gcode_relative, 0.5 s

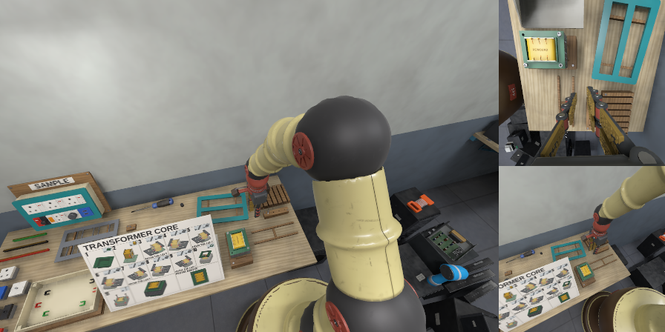R 468 51 903, 0 1 -100, 100 9 0, 22. Base. Camera 52 175 1684, 64 -15 -75, -22 -97 0

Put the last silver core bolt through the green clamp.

G91 G1 X22.8 Y-57.3 Z-27.2 A0.1 B-0.1 C-2.9 S21.7
